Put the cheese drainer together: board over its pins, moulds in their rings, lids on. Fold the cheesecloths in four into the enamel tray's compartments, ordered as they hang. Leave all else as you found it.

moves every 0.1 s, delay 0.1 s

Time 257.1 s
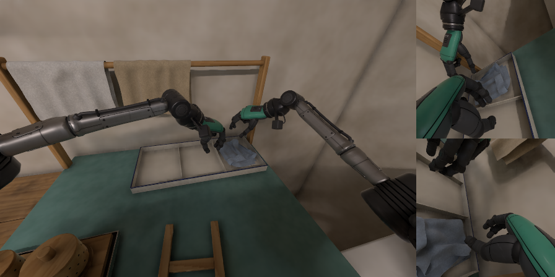C533 R538579387493593537410479537036t559554614i526609622m507599630r489545598l476538574e591561288 L504578353500599515416508446024t515472624i523434625m506434625r490460566l479460559e415535285 E494526

Rt491540468m498537477r495584487l485574505
Rt490520483m499512490l488547486
Rt496504497i497497504m499499501r500509492
Rt497487509i491466523m499463519r501481513l499497502
Rt489472514i491434528m500414509r504434519l503466514
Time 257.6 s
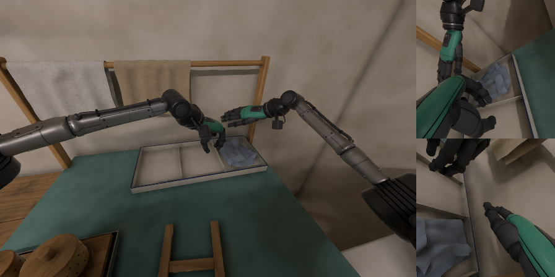C533 R538579387493593537410479537026t559602575i525638603m504648608r482643600l462618591e591561288 L504578353500599515416508446024t515472624i523434625m506434625r490460566l479460559e415535285 E494526

Rt478459510i494422518m502404473r507404488l512430498
Rt468456497i498443504m502434453r506420455l515430469
Rt476468493m502475462r505461449l508456458
Rl505488469
Rt495495497m500498493r500500492
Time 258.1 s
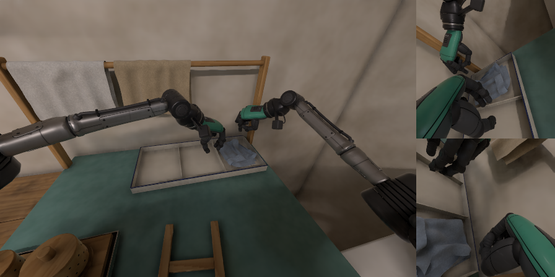C533 R538579387493593537410479537000t526549583i516555627m506545579r490540571l476538567e591561288 L504578353500599515416508446024t515472624i523434625m506434625r490460566l479460559e415535285 E494526

Rt498498499i500497499r500500498l501500496
R500500499t497498499i500495498r500500499
R499501499499501499500
R498502498497502498500
R497503497495503497500i501497499
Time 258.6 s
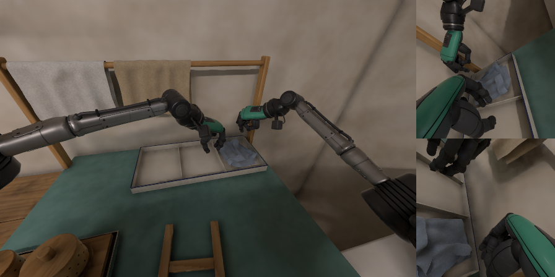C533 R538579387494593536410480538000t521545580i517548624m506543574r490540566l477539560e591562288 L504578353500599515416508446024t515472624i523434625m506434625r490460566l479460559e415535285 E494526

R495506495492505496500
R494508494490506494500
R493509494489507493500i500499500
R493509494489507493500
R494510494488507493500
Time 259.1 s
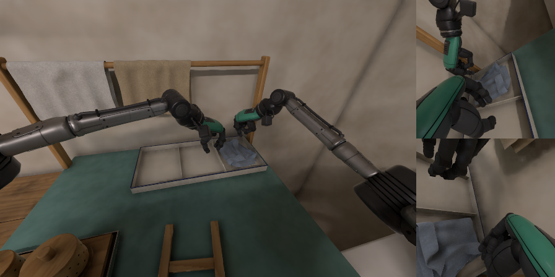C533 R536583384505598521413494549000t521545580i518546624m506543574r490540566l477539560e588559291 L504578353500599515416508446024t515472624i523434625m506434625r490460566l479460559e415535285 E494526

R494510493488507492500i499502501
R494510493488507492500
R493510493488507493500
R493511493489507493500
R494511494490506494500
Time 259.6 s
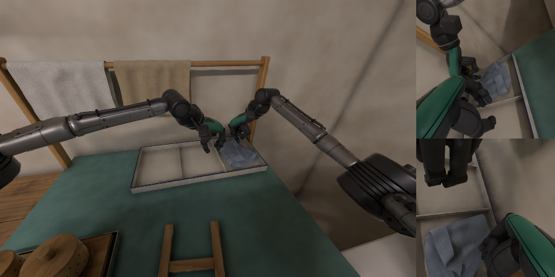C533 R534589380519598499420516558000t521545580i517548625m506543574r490540566l477539560e581556295 L504578353500599515416508446024t515472624i523434625m506434625r490460566l479460559e415535285 E494526

R496512494492505495500
R497513494494503497500
R499513493497502498500
R500513493
R501511495
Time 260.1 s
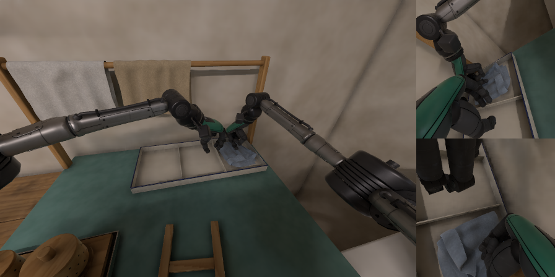C533 R532595376525596487425527561000t521545580i517548625m506543574r490540566l477539560e576556297 L504578353500599515416508446024t515472624i523434625m506434625r490460566l479460559e415535285 E494526

R500509496
R500505498
R500503499
hold
hold
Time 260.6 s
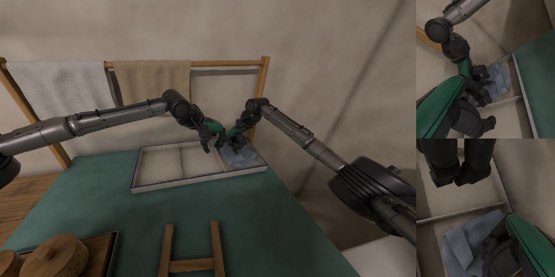C533 R532599375525596487425527561000t521545580i517548625m506543574r490540566l477539560e577558296 L504578353500599515416508446024t515472624i523434625m506434625r490460566l479460559e415535285 E494526

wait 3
R500500499
R501501497
R501503495
R502503493e508500497
R503502491
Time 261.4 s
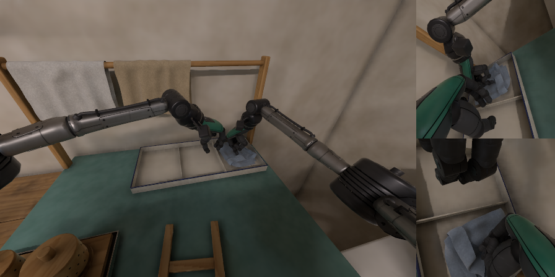C533 R532600374525596487425527561000t521545580i517548625m506543574r490540566l477539560e578559295 L504578353500599515416508446024t515472624i523434625m506434625r490460566l479460559e415535285 E494526

R504501489
R504501488
R506500489
R507499490
R508499490
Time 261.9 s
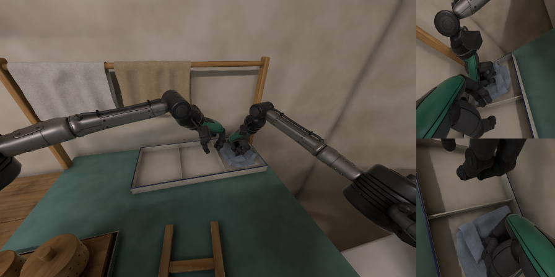C533 R535600369525596487425527561000t521545580i517548625m506543574r490540566l477539560e584560292 L504578353500599515416508446024t515472624i523434625m506434625r490460566l479460559e415535285 E494526

R508498490
R509498491
R509499491
R509500492
R510500492
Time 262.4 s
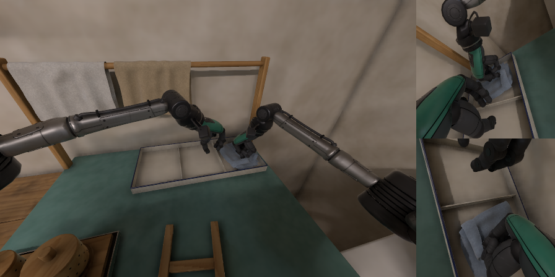C533 R539600364525596487425527561000t521545580i517548625m506543574r490540566l477539560e590561289 L504578353500599515416508446024t515472624i523434625m506434625r490460566l479460559e415535285 E494526

R510499493
R510499493
R508500494
R506500495
R503500497
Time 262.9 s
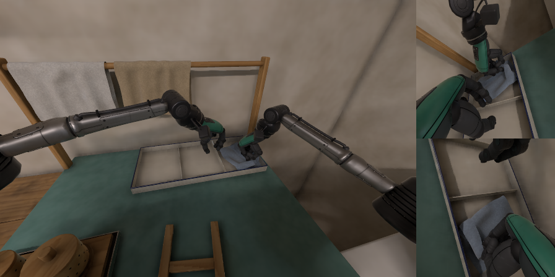C533 R544600361525596487425527561000t521545580i517548625m506543574r490540566l477539560e595562286 L504578353500599515416508446024t515472624i523434625m506434625r490460566l479460559e415535285 E494526

hold
hold
R501499500
hold
hold
hold
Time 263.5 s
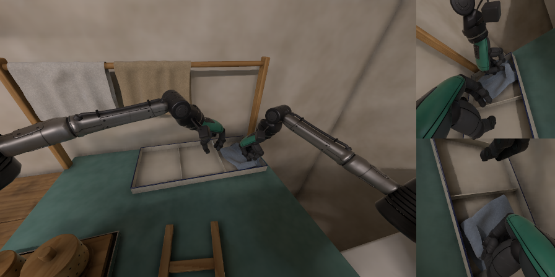C533 R544600361525596487425527561000t521545580i517548625m506543574r490540566l477539560e596562285 L504578353500599515416508446024t515472624i523434625m506434625r490460566l479460559e415535285 E494526

L501500501i500501500m500502500
L503501503501499499500t500496500i500505500m500505500
L507505509503499499500m500505500
L511509515506499498500t500496500i500505500m500506500
L517514522508499497500t500496500i500506500m500506500
L520517527510499496500t500496500i500505500m500506500
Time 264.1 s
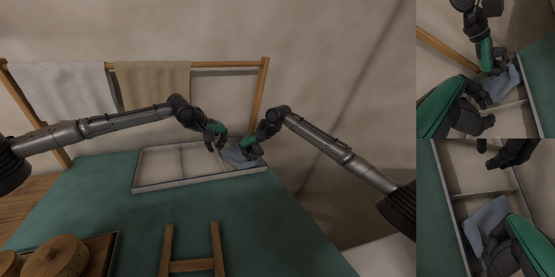C533 R544600361525596487425527561000t521545580i517548625m506543574r490540566l477539560e596562285 L508581358501598520417513446014t515468624i524439626m506440626r490460566l479460559e418536286 E494526

L522519530511499496500t500496500i500506500m500506500
L522519530511498495500t500496500i500506500m500506500
L520518527509498496500t500496500i500506500m500505500e525513506
L516517523507499497500t500496500e523510504
L512516516t500496500
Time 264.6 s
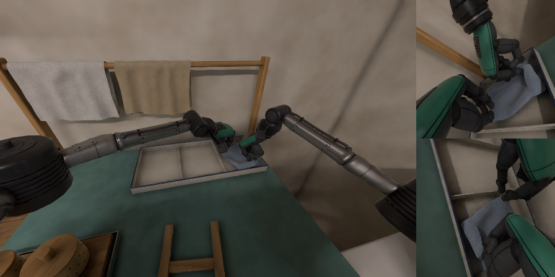C533 R544600360525596487425527561000t521545580i517548625m506543574r490540566l477539560e596562285 L519590372507593535420526447000t515463624i524448626m506449626r490460566l479460559e429543290 E494526

L509515510503500499500t500495500
L507515507t500499499i500501499m500501499
L505514506t500494498i499504498m500503498r500500499
L505511505t501490496i499506498m500505497r500500497l500500498
L503509503t501486495i498507498m499507497
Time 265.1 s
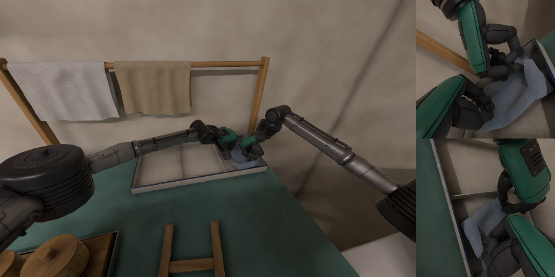C533 R544600361525596487425527561000t521545580i517548625m506543574r490540566l477539560e596562285 L523597377508592538420529448000t515459624i524450625m506450625r490460566l479461559e437548290 E494526

L503505502i498509497m499508497r500500497l501500497
L501502501r500500497
Lr500500497l501499498
Lr500500497l500500498
Lr500500497l500500498
Ll500500498
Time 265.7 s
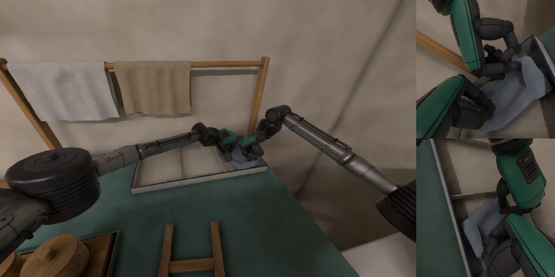C533 R544600361525596487425527561000t521545580i517548625m506543574r490540566l477539560e596562285 L524600378508592538420529448000t515458624i524453625m506452625r490460560l479460555e440550290 E494526

Lr500499497l500499498
L500500500l500499498
hold
L500501500r499499499l500499499
L501501500l500499499
L501502500r500499499
Lr500498499
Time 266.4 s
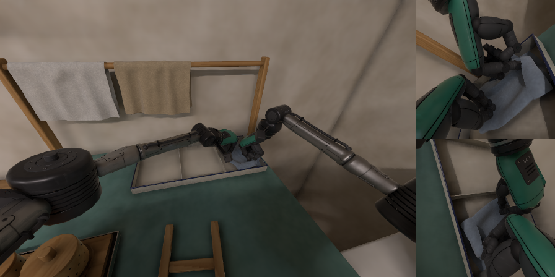C533 R544600361525596487425527561000t521545580i517548625m506543574r490540566l477539560e596562285 L524600378508592538420529448000t515458624i524453625m506452625r490459557l478458551e440550290 E494526

L500501501
L500501501
hold
L500501500
hold
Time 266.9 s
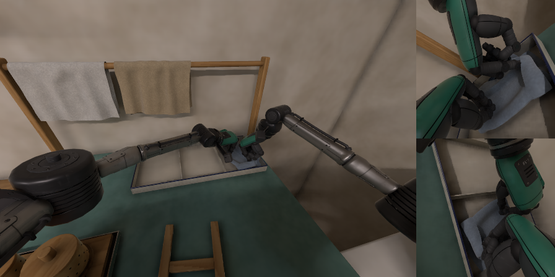C533 R544600361525596487425527561000t521545580i517548625m506543574r490540566l477539560e596562285 L524601379508592538420529448000t515458624i524453625m506452625r490457556l478458551e441550290 E494526

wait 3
L499500501
L499501502
L499501504
L498501505499500501500
L497501507499499502500
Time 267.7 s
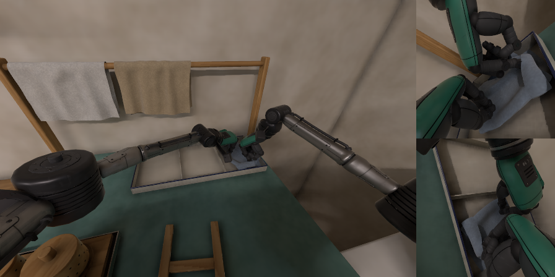C533 R544600361525596487425527561000t521545580i517548625m506543574r490540566l477539560e596562285 L524601380508592538420529448000t515458624i524453624m506452625r490457556l478458551e441551290 E494526

L497500507
L497499508500500502500
L497499508
L497499508500500502500
L497499507499500502500t502487495
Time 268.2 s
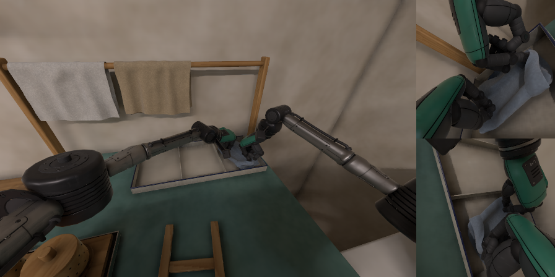C533 R544600361525596487425527561000t521545580i517548625m506543574r490540566l477539560e596562285 L522601383505593537419526447000t515458624i524453625m506452625r490457556l478458551e445551290 E494526

L497499508
L498499507500500501500
L498499507500500502500
L498500505
L499501503
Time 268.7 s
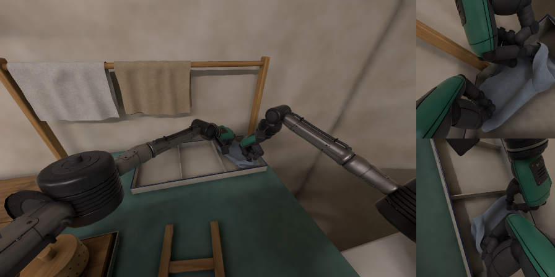C533 R544600361525596487425527561000t521545580i517548625m506543574r490540566l477539560e596562285 L521601387503593536419523447000t515458624i524453625m506452625r490457556l478458551e451551290 E494526

L499501502
hold
hold
hold
hold
R499499500
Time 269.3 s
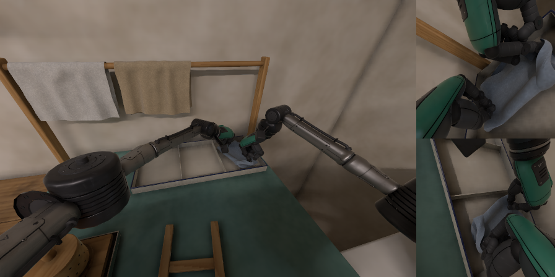C533 R544600361525596487425527561000t521545580i517548625m506543574r490540566l477539560e596562285 L520601388502593536418523447000t515458624i524453625m506452625r490457556l478458551e453551290 E494526

R499499502 L500500499
R498498505 L500500498
R498497507 L500500496
R497495507 L500501495
R499493505 L501500494500500499500
R500490504 L501500494501500498500
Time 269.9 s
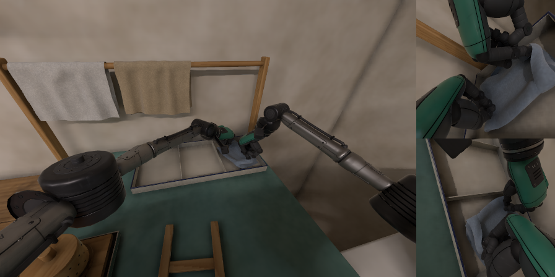C533 R543599363525596487425527561000t521545580i517548625m506543574r490540566l477539560e594561287 L520601386502593536418523447000t515458624i524453625m506452625r490457556l478458551e450551290 E494526

R501487504 L501500493501500497500
R501485504 L500500492501500497500
R502485503500499500500 L499498492
R503484503501498500500 L498495492500501498500
R503482505503497501500 L496486491499500498500
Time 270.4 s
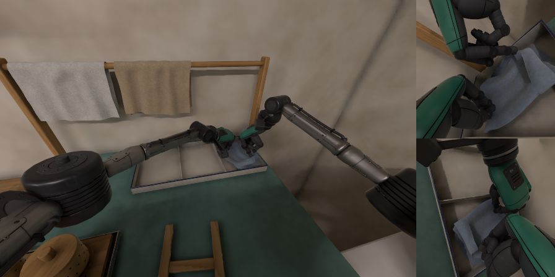C533 R544593365525596487425527560000t521545580i517548625m506543574r490540566l477539560e592559288 L521601383506592538419527447000t515458624i524453625m506452625r490457556l478458551e444551290 E494526

R502482507504495502500 L493477489498499499500
R499483510506492504500 L486472487497497500500
R497486511507489504500 L478474485495495499500e469481498
R496491513508488505500 L468481483494492498500
R495495514508487505500 L462487481493489497500t501492497i498501499m500502498
